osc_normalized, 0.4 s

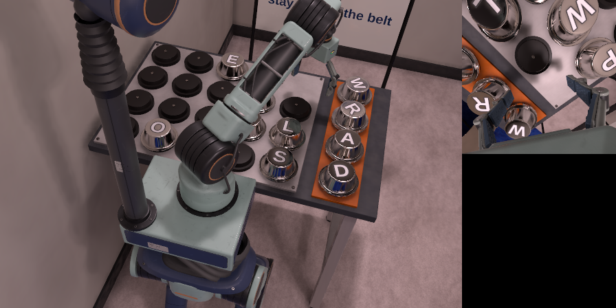R 598 -172 83, 1 0 -100, 46 89 0, 126. Base. Camera -604 -212 1127, 62 15 -77, 27 -96 3

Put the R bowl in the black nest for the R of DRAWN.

[-0.265, -0.620, 0.002, -0.009, 0.008, 0.390, -0.82, 0.000, 0.000, 0.000]
